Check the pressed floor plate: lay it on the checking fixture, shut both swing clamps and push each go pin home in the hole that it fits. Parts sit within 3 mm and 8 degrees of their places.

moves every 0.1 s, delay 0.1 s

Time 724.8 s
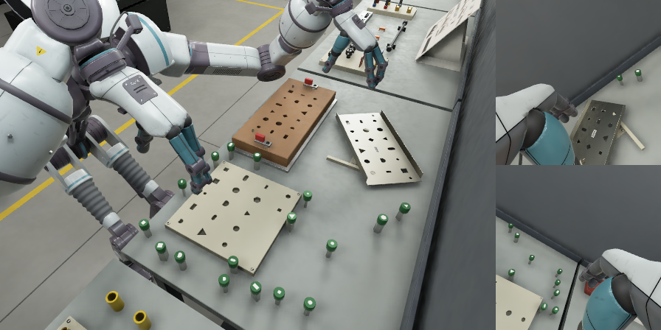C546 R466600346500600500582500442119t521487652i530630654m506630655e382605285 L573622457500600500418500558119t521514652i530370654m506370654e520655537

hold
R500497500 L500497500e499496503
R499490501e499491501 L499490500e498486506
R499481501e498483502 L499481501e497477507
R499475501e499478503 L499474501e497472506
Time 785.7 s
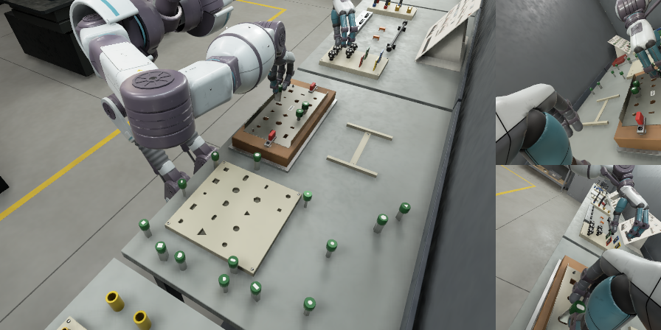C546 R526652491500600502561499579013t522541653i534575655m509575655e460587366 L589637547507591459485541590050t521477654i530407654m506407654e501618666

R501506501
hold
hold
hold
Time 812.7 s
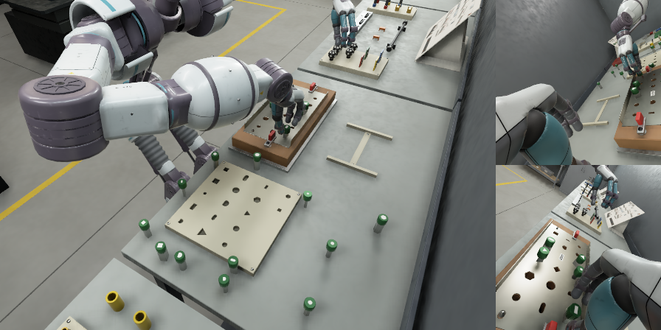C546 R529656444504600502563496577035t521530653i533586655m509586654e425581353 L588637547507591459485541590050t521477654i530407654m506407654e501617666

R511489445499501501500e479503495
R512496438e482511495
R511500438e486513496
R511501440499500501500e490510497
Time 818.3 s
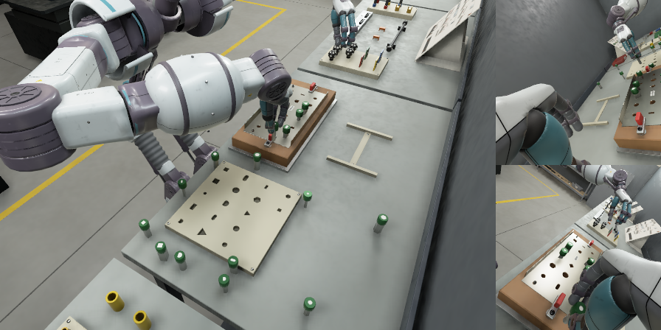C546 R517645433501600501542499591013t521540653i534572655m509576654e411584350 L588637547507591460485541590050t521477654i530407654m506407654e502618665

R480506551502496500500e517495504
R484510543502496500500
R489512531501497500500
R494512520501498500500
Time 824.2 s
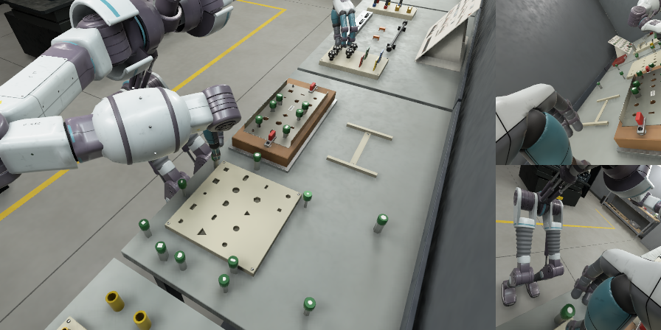C546 R476662423500600500492500600035t521530653i533586655m509586654e383596349 L588637547507591459485541590050t521477654i530407654m506407654e502618665

R496506502t500502500i500498500
R496508502t500505500i500495500m501496500
R497510501i500495500
R498511500i500495500
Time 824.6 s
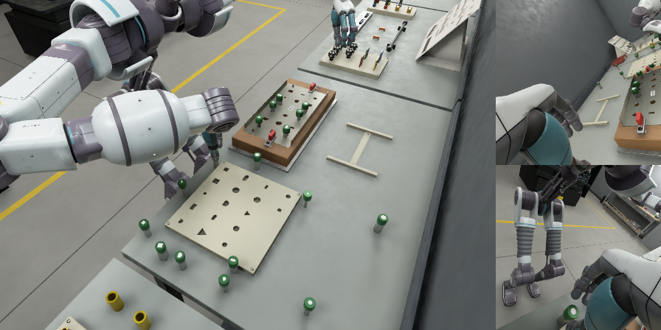C546 R475664423500600500492500600032t521532653i533584655m509585654e382597349 L588637547507591459485541590050t521477654i530407654m506407654e502618665

R500510500t500503501i500495500m500496501
R500507500t500503501i500495500m500496501
R500504500t500504500i500494500m500495500
R500502500t500506500i500494500m500494500
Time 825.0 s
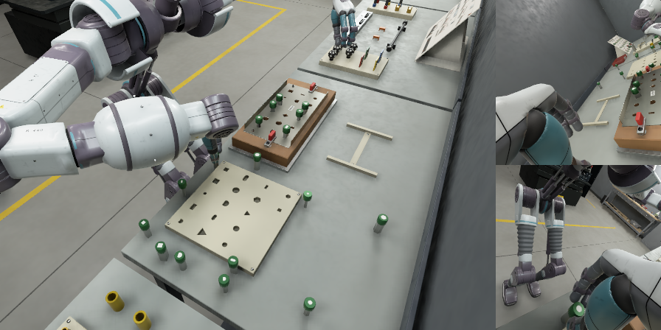C546 R474668423500600500492500600022t521536654i533577655m509580655e382599349 L588637547507591460485541590050t521477654i530407654m506407654e502618665

R500502501t500506500i500499500m500494500
Rt500501500i500498500m500499500
R500501500t501508497i499495498m499498498
Rt501514495i499491497m499495497
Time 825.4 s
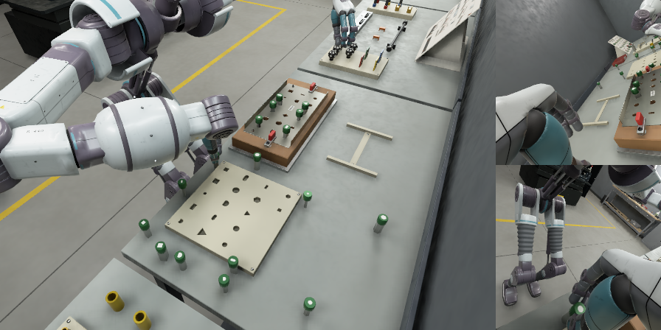C546 R474669424500600500492500600017t521538654i534575655m510576655e382599349 L588637547507591459485541590050t521477654i530407654m506407654e502618665

Rt501517495m499493497
R500499500
R500495500i498492497m500493497
R500489500m500492497e501493501
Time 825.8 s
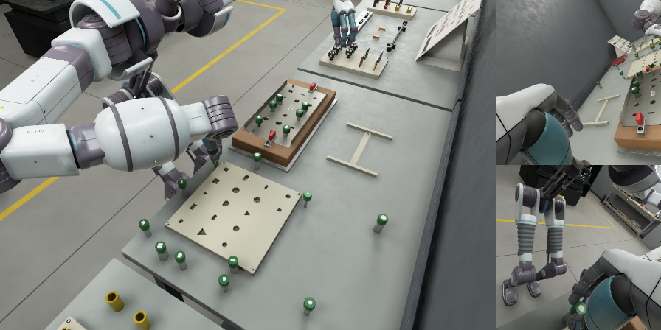C546 R474669424500600500492500600014t521541653i534573655m509576654e382599349 L588637547507591459485541590050t521477654i530407654m506407654e502618665

R501478502e500488500
R505468506
R514461514t502517494i498491497
R526458522
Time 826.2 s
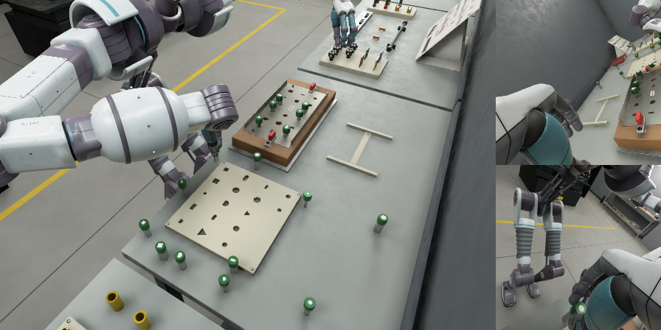C546 R475660425500600500492500600014t521540653i534573654m509576654e383595349 L588637547507591460485541590050t521477654i530407654m506407654e502618665

R535466529t502517495e550480499
R542475533e558480501
R546484535501500500500e563483505
R548490537e566489509
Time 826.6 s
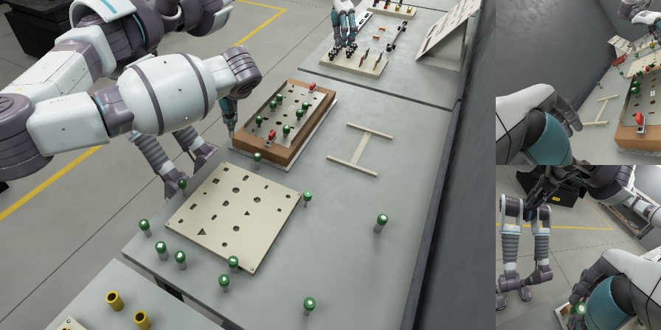C546 R489645436500600499492501600013t521541653i534573654m509576654e403587349 L588637547507591460485541590050t521477654i530407654m506407654e502618665

R550493537e566491513
R551495538e564493516
R549497540501500499500e562494520
R547499542502500499500e559496523
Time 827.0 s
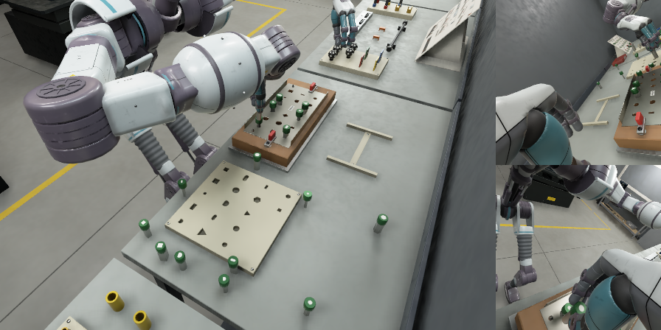C546 R510641452499600500492500600013t521541653i534573654m509576654e432582354 L588637547507591460485541590050t521477654i530407654m506407654e502618665

R548500542e557497526
R551499540e556496530
R553501540e555499533 Le500497500
R551505540e552503535
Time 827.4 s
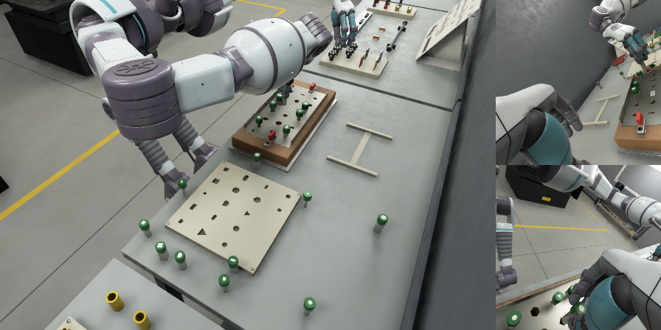C546 R531640470499600501491499600013t521541653i534573654m509576654e458580366 L588637547507591460485541590050t521477654i530407654m506407654e502618665

R546510535e544507532
R538517528e535511527
R526520519e522511518
R514522511e512513509
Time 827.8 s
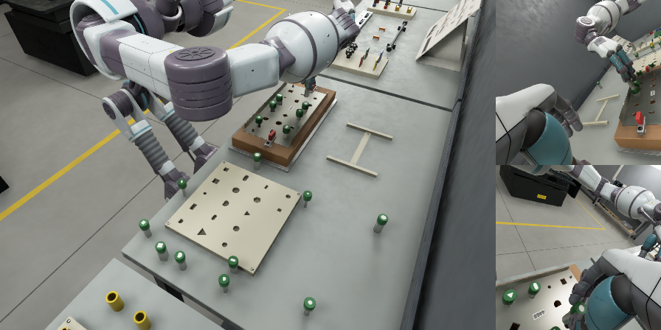C546 R551644486499600501491498600013t521541653i534573654m509576654e479582381 L589637547507591460485541590050t521477654i530407654m506407654e502618665

R506518504e505511503
R501516501501500499500e502510500
R501508501e500504499
R500505501e500502499 Le501499499
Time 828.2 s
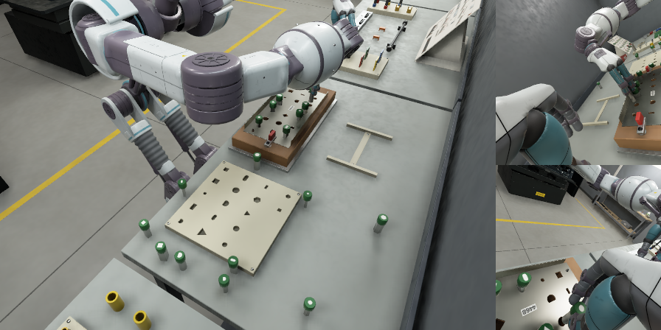C546 R555652489499600502492498600013t521541653i534573654m509576654e482587384 L588637547507591460485541590050t521477654i530407654m506407654e502618665

hold
hold
R499502499
Rm500491496
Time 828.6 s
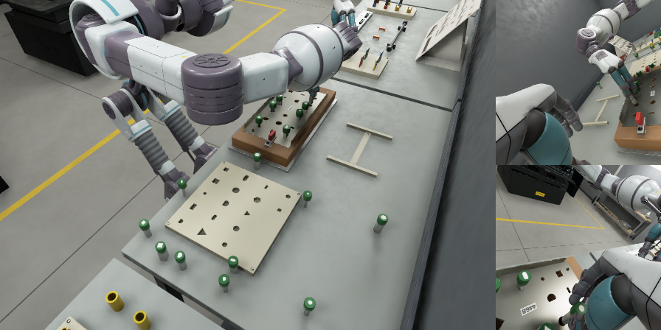C546 R555654489500600502492498600013t521541653i534573654m509576654e483587384 L588637547507591460486541590050t521477654i530407654m506407654e502618666

hold
R499503500501500499500
R497505499501500497500
R497506499
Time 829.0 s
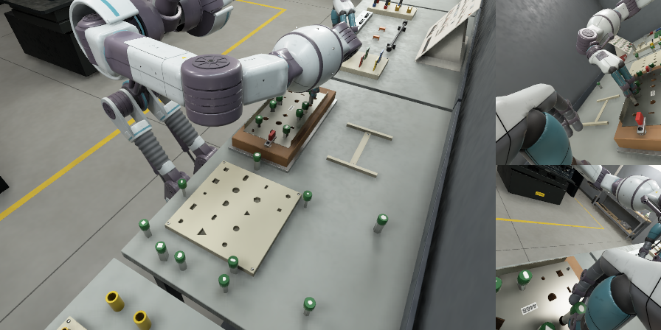C546 R555654489501600503492497600013t521540653i534573654m509576654e482588383 L588637547507591459485541590050t521477654i530407654m506407654e501618666

R499504499
R501504500
R501504500
R501503500
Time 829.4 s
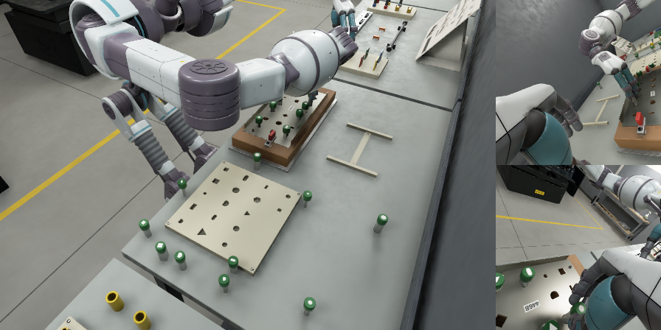C546 R554656489503600503491497600013t521540653i534573654m509576654e481589382 L588637547507591459485541590050t521477654i530407654m506407654e501618666

hold
hold
hold
R499503501
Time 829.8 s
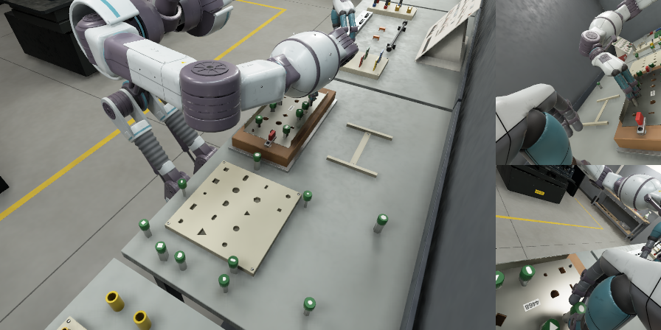C546 R555657489503600503491497600013t521540653i534573654m509576654e481590382 L588637547507591459485541590050t521477654i530407654m506407654e501618666

R498507501
R499509501
R499509500e500501500
R499506500
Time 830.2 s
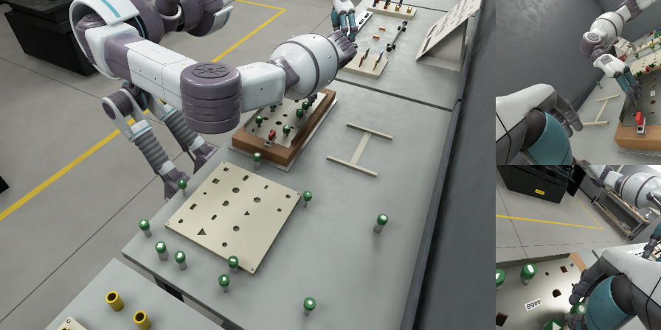C546 R554660489503600503492497600013t521540653i534573654m509576654e481592382 L588637547507591459485541590050t521477654i530407654m506407654e501618665

R499503501t502513496i499493498m499493497
Rt501504499i500498499m500498499
R500501501t500499500i500501500m500501500
hold
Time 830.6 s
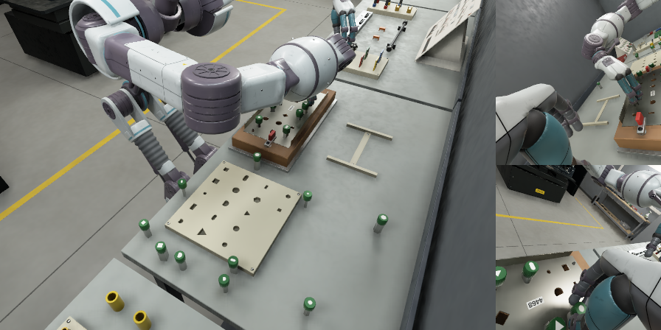C546 R554661489503600503492497600014t521540653i534572654m509576654e482591382 L588637547507591459485541590050t521477654i530407654m506407654e501617666

Ri500501500m500501500
Rt500499500i500501500m500501500
Rt500497500i500504500m500503500
Rt500493500i500510500m500507500
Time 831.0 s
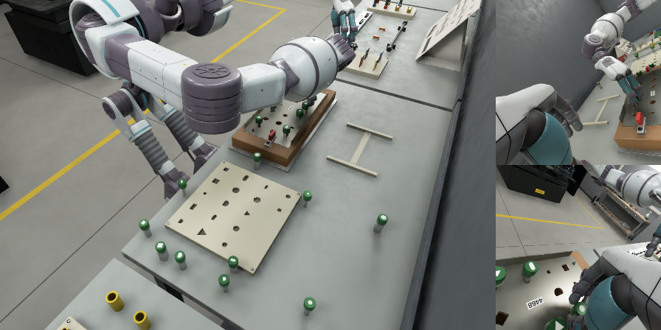C546 R554661489503600503491497600018t521538653i534574654m509578654e482592382 L588637547507591459485541590050t521477654i530407654m506407654e501617666

Rt501491500i500511500m500510500
Rt501494500m500506500
Rt500498500m500502500
Rm500499500
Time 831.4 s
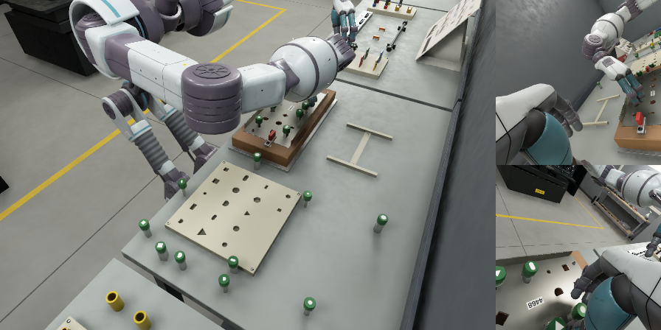C546 R554662489503600503491497600036t521530653i534586654m509587654e482592382 L588637547507591459485541590050t521477654i530407654m506407654e501617666

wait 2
R500492499
R499484497500501500500
R498477488500504500500
R497476475500507500500e480483484
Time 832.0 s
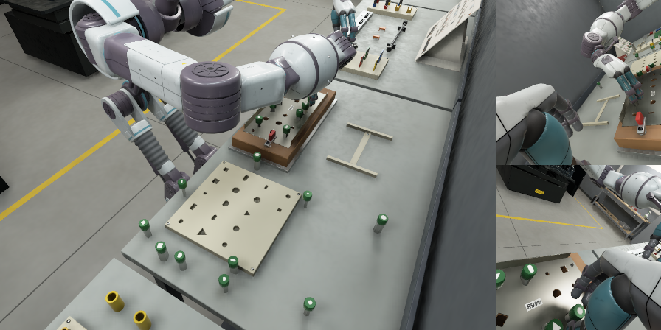C546 R554658489503600503492497600035t521530653i534586654m509586654e481590382 L589637547507591459485541590050t521477654i530407654m506407654e501617666

R495483456500512500500e467485474
R493493442500516501500e456491467
R492498436500517501500e452493467
R492499437500517501500e452494471
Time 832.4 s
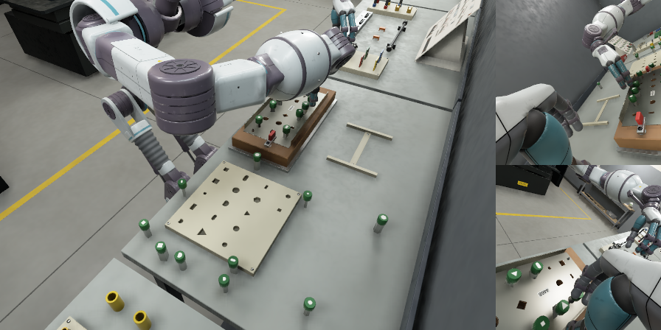C546 R552651471503600502509497600035t521530653i534586654m509586654e467585371 L588637547507591459485541590050t521477654i530407654m506407654e501618666

R491500439499518501500e452495474
R491499440499518501500e454495478
R491499439499518501500e455496481
R490501438499517501500e454496483
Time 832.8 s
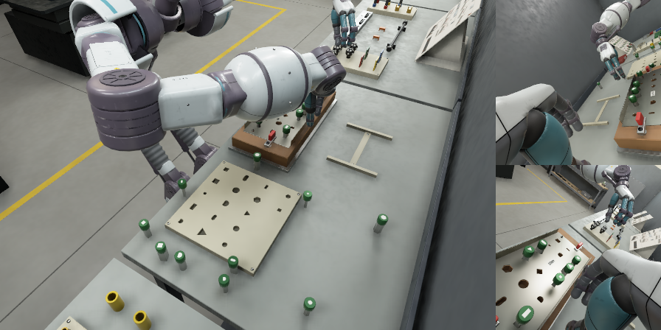C546 R548651444502600502535498594035t521530653i534586654m509586654e446582359 L588637547507591459485541590050t521477654i530407654m506407654e501618666

R488503438499517501500e454498485
R487503437499517501500e454499487
R490503439499517500500e459500490
R492506441499517501500e467501493
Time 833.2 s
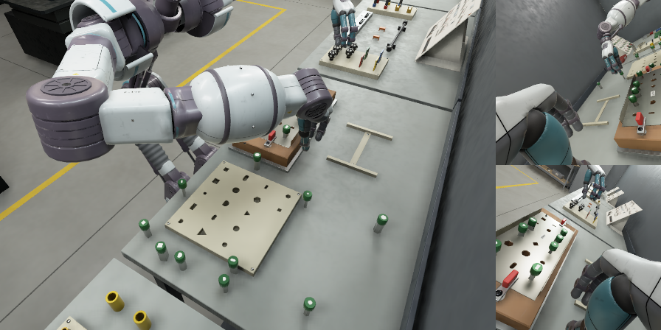C546 R543652417501600500559499581035t521530653i534586654m509586654e426582353 L588637547507591459485541590050t521477654i530407654m506407654e501618665

R494508443499516501500e472501495
R495509446500515501500e475502496
R496512457500512501500e482504497
R498513469499509500500
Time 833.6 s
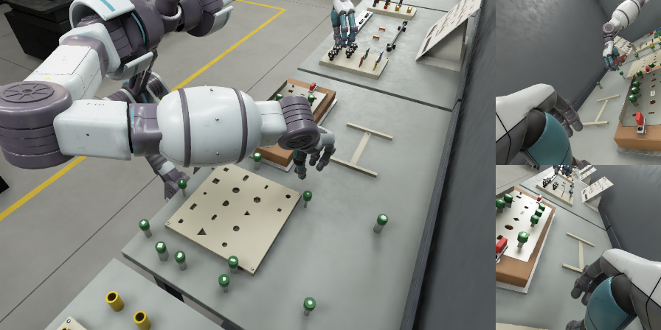C546 R540655392500600501576500564035t521530653i534586654m509586654e413583350 L588637547507591459485541590050t521477654i530407654m506407654e501618666

R499513483499506500500
R499512493
R500507497
R500502499
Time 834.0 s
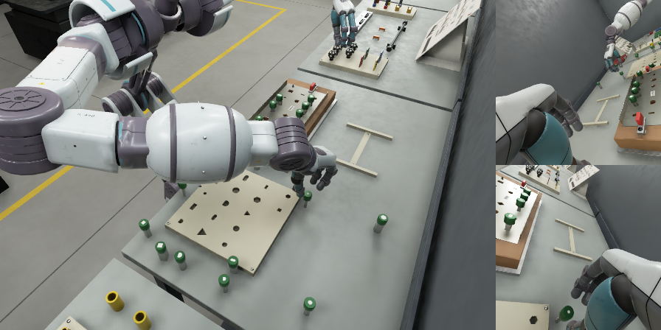C546 R539660383500600501582500557035t521530653i534586654m509586654e410585350 L588637547507591459485541590050t521477654i530407654m506407654e501618666

hold
hold
R500503503
R500507505t500502500i500499500m500499500
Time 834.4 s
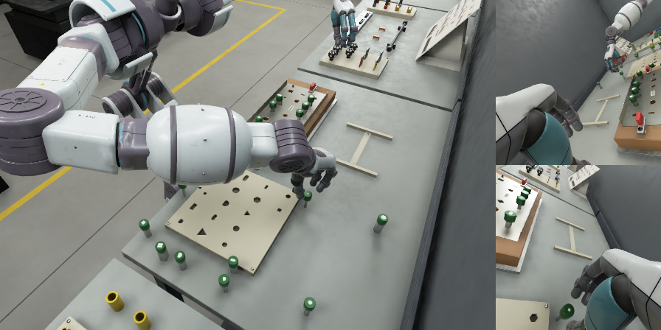C546 R539661382500600500582500557035t521530653i534586654m509586654e410586350 L588637547507591459485541590050t521477654i530407654m506407654e501617666

R501512505t500505500i500495500m500495500
R501514504t500505500
R500513502t500505500i500495500m500495500e503503499
R500510501t500504500i500495500m500495500e502501499
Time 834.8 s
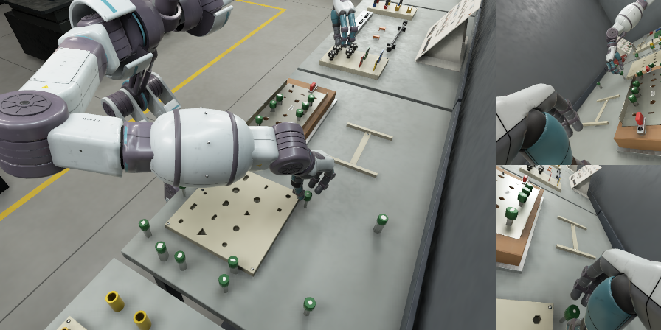C546 R539665384500600500582500557028t521534653i534582655m509582654e411587349 L588637547507591460485541590050t521477654i530407654m506407654e501617666

R500507500t500504500i500495500m500495500e501501499
R500505500t500504500i500495500m500495500
R500502500t500505500i500495500m500495500
R500502500t500500499i499500500m500498500
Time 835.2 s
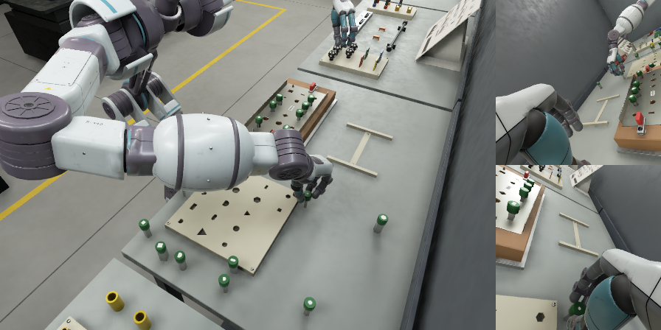C546 R539669385500600500582500557018t521538653i534577655m509577654e411588349 L588637547507591460485541590050t521477654i530407654m506407654e501618666

Rt501506498i499498499m500498499
Rt501513496i499495498m500496498
Rt501516496i499493498m500495497
Rt501512497i499494498m500496498
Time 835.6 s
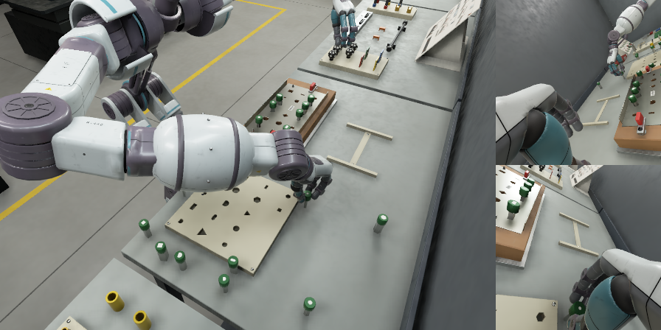C546 R539669385500600500582500557015t522540653i534576654m509575654e411588349 L588637547507591459485541590050t521477654i530407654m506407654e501618666

R500499500m500495498
R499496500i499493498
R499490501
R500480503t501512497m499494498
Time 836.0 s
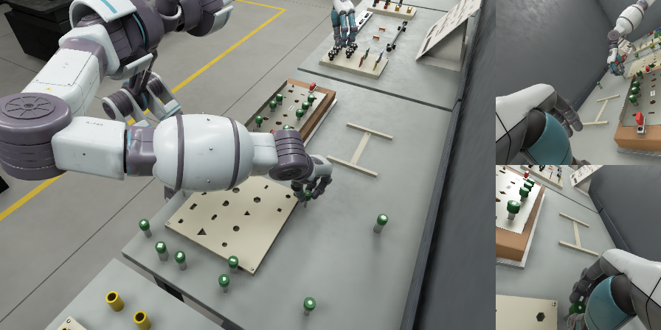C546 R539668385500600500582500557015t522541653i534576654m509576654e411588349 L588637547507591459485541590050t521477654i530407654m506407654e501618666

R501471508e499485502 Le500499500
R500467521500501500500
R498468536500502500500t501513496m500494497
R497475548500502500500i498493498e504478504
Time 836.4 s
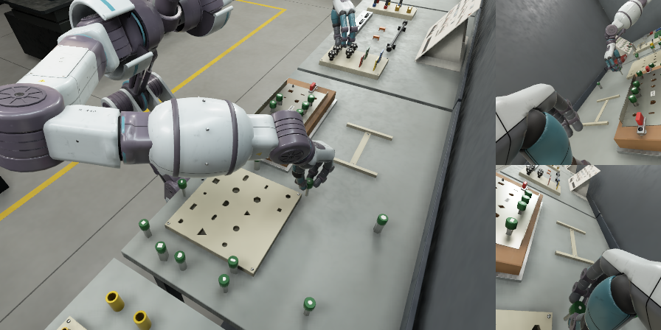C546 R539657389500600500583500556014t522541653i534576654m509575654e410583350 L588637547507591459485541590050t521477654i530407654m506407654e501617666

R497482556500502500500t501515496i498492498m500493497e511476506
R497488560500502500500t501515495i498491497e515476507
R497491561501502500500e520477509
R498493562501503500500
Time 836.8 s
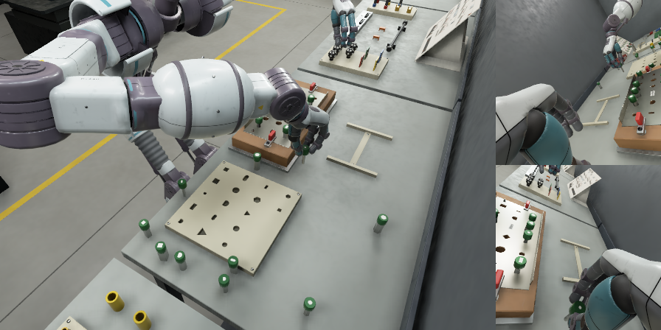C546 R538649412500600500584500554014t521541653i534576655m509575654e415573353 L588637547507591460485541590050t521477654i530407654m506407654e501617666

R498495562
R497496562501502499500e530477514
R495497561501503499500
R494499561500503499500
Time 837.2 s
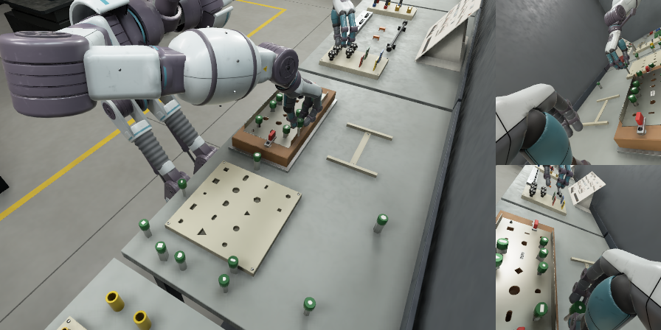C546 R537646439500600500586500550014t521541653i534575654m509575654e427562358 L588637547507591460485541590050t521477654i530407654m506407654e502617666

R494503561500502499500
R496503560501502500500e542490521
R497503559501503500500e545493524
R497504558501503499500e545498524
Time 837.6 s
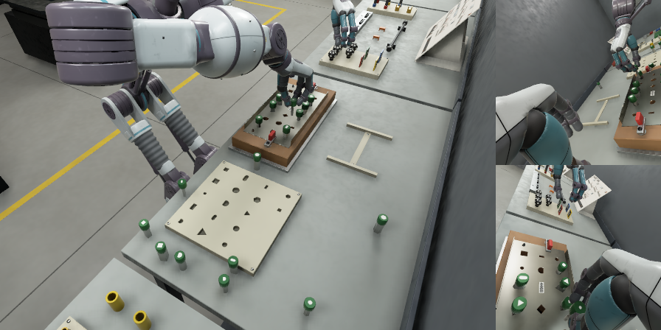C546 R534647466501600500588499547014t521541653i534575654m509575654e444556367 L588637547507591460485541590050t521477654i530407654m506407654e501617666

R496505555501502499500e544502525
R496506549501502499500e541505525
R496507543e537506525
R498508533500501500500
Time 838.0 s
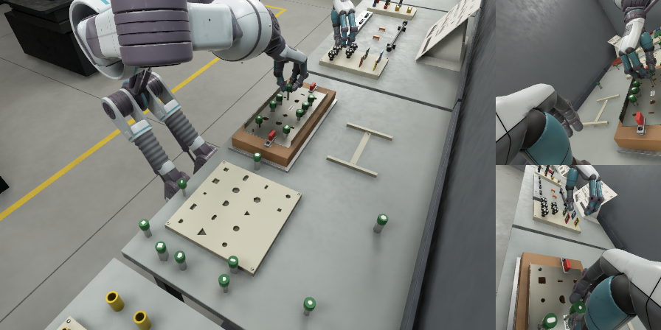C546 R533649489502600501590498543014t521541653i534575654m509575654e464556378 L588637547507591460485541590050t521477654i530407654m506407654e502617666

R500508523500501500500
R501507515
R500506509
R499505504
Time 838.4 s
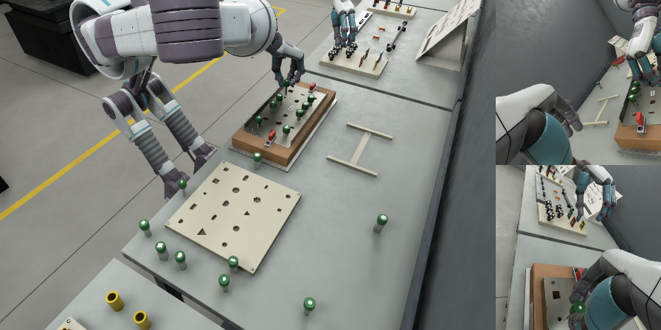C546 R533652501502600501591498542014t521541653i534575654m509575654e474558385 L588637547507591460485541590050t521477654i530407654m506407654e502617666

R499504502
hold
hold
hold
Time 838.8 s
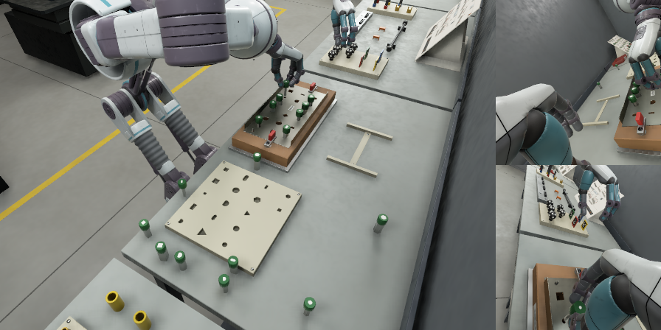C546 R533654502502600501591498542014t521541653i534575654m509575654e476560386 L588637547507591460485541590050t521477654i530407654m506407654e501617666

R500502499502500500500
R500504498503501500500
R500505498
R500504499501500500500
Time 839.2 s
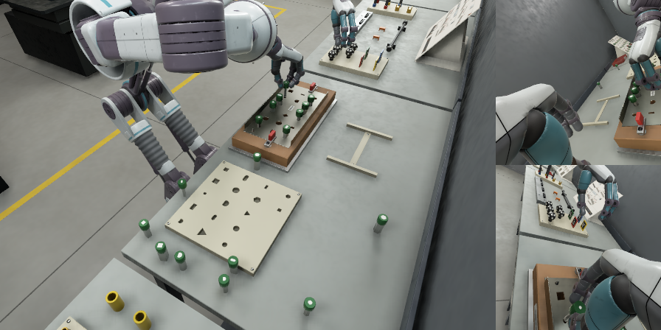C546 R533655502502600503591497541014t521541653i534575654m509575654e476562385 L588637547507591459485541590050t521477654i530407654m506407654e501618666

R500504500
R500504500
hold
hold
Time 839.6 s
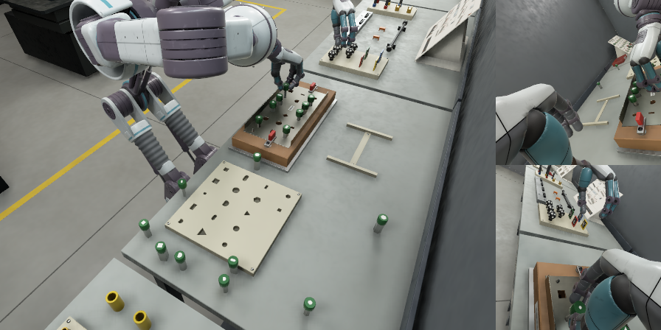C546 R533657502502600504591497542014t521541653i534575654m509575654e476564384 L588637547507591459485541590050t521477654i530407654m506407654e501617666

hold
R501503501e502500502
R501507500e503502503
R501509500
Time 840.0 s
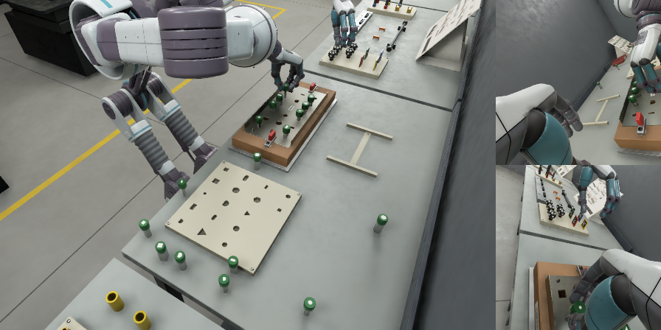C546 R533658502502600504591497542014t521541653i534575654m509575654e476564384 L588637547507591459485541590050t521477654i530407654m506407654e501617666

R500509500
R500507500
R500505500t500511497i499494498m500494498
Rt500504499i500498499m500498499
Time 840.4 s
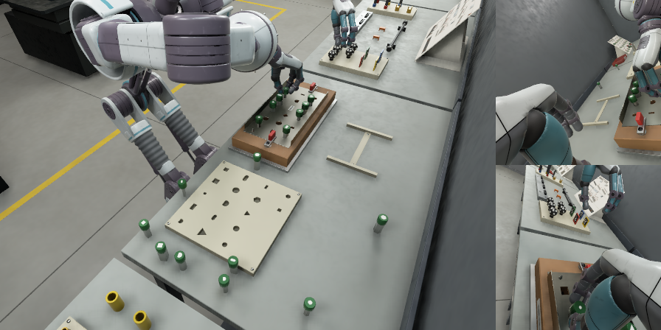C546 R533661502502600504591497542014t521541653i534575654m509575654e477567384 L588637547507591460485541590050t521477654i530407654m506407654e501617666

R500501500t500499500i500501500m500501500
hold
Rt500499500i500501500m500501500
Ri500501500m500501500
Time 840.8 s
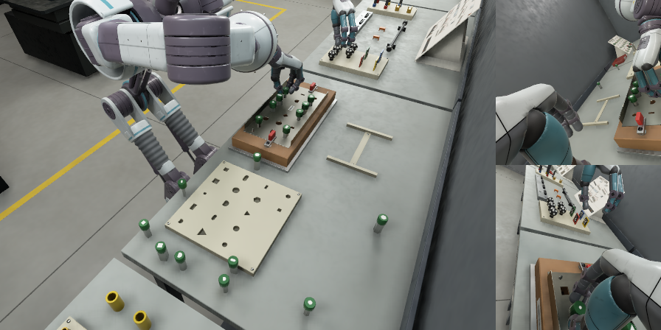C546 R533661502502600504591497542017t521539653i534577654m509576654e477567384 L588637547507591459485541590050t521477654i530407654m506407654e501617666

Rt500498500i500503500m500503500
Rt500493500i499508500m500508500
Rt500490500i499508500m500510500
Rt500493500i500506500m500506500
Rt500497500
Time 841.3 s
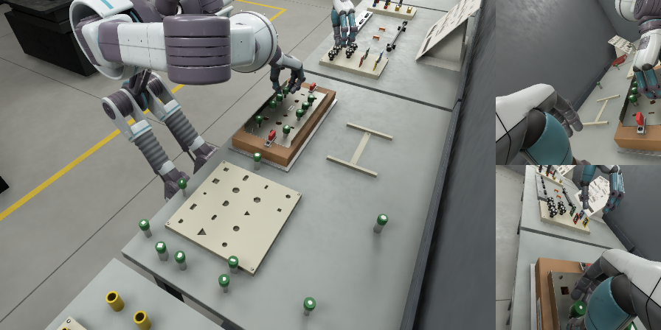C546 R533661502502600504591497542033t521531653i533585654m509585654e477567384 L588637547507591459485541590050t521477654i530407654m506407654e501617666

hold
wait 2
R500492500
R500483498
R499473489e482475495
